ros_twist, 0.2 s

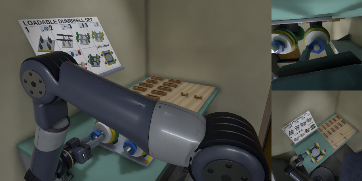R 516 -110 84, 1 -100 0, 97 1 -22, 46. Base. Camera 33 302 517, 53 -76 -37, -83 -56 -3

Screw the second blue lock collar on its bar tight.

twist: {linear: {x: 0.002, y: -0.002, z: -0.001}, angular: {x: 0.02, y: -1.97, z: -0.05}}
gripper: {position: 0.036}
cmd_vel: {linear: {x: 0.000, y: 0.000}, angular: {z: 0.00}}
